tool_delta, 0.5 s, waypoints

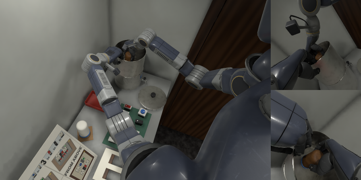R 28 695 737, 1 100 0, -53 0 85, 44, tips 16 18 124, 22 76 126, 4 77 126, -12 70 122, -27 87 110. L -24 667 668, 24 89 40, -46 46 -76, 0, tips 15 -39 124, 21 -53 125, 7 -55 124, -13 -65 121, -26 -78 109. Base. Camera 1638, 7 81 58, 100 -9 0

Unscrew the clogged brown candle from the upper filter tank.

R501495500500501456485t502537487i499476494m501486496r500497499l500501500 L500500501501501499499t506475489i499509496m498513492r500504499l499503500 B500500500
